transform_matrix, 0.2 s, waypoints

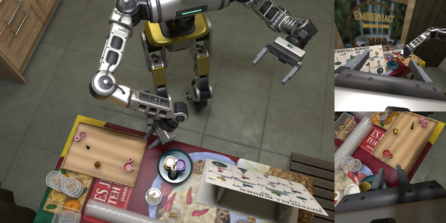R 457 -259 862, 16 -62 -77, -97 -24 -1, 34. L 398 200 1128, 52 -84 -12, -85 -51 -13, 110. Camera 821 -287 2070, -36 10 -93, 26 97 0
right matrix: 0.180 -0.971 0.157 0.457 -0.747 -0.239 -0.620 -0.259 0.640 -0.006 -0.769 0.862; gripper: 0.034
left matrix: -0.048 -0.850 0.524 0.398 -0.176 -0.509 -0.843 0.200 0.983 -0.132 -0.125 1.128; gripper: 0.110

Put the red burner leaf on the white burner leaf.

right matrix: 0.153 -0.978 0.141 0.462 -0.726 -0.208 -0.655 -0.296 0.670 -0.002 -0.742 0.830
left matrix: -0.048 -0.850 0.525 0.398 -0.176 -0.510 -0.842 0.199 0.983 -0.132 -0.125 1.128
